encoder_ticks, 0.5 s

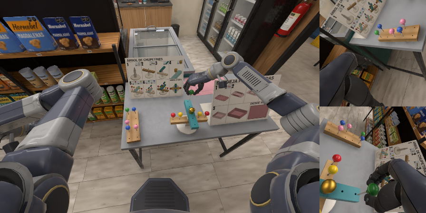R joints 45 79 -80 70 107 -70 -59, 569 -177 1051, 7 3 -100, 22 97 4, 18, tips 15 30 124, 23 62 126, 6 64 125, -10 41 62, -21 40 56. L joints 10 86 98 101 -63 -113 -143, 335 438 1021, -1 0 -100, -84 55 1, 96, tips 15 12 123, 21 -106 124, 4 -106 125, -13 -107 122, -28 -104 102. Torso joints 664. Base. Head 0 52. Camera 110 0 1518, 61 0 -79, 0 -100 0
2560,2948,1135,2842,3268,1253,1373,18,15,30,124,23,62,126,6,64,125,-10,41,62,-21,40,56,2166,3022,3164,3201,1336,760,426,96,15,12,123,21,-106,124,4,-106,125,-13,-107,122,-28,-104,102,664,0,0,2048,2048,2640

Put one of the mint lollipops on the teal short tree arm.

2565,2939,1134,2850,3266,1258,1374,14,15,33,123,24,61,125,6,63,125,-10,41,63,-21,40,56,2166,3022,3164,3201,1336,760,426,96,15,12,123,21,-106,124,4,-106,125,-13,-107,122,-28,-104,102,664,0,0,2048,2048,2640
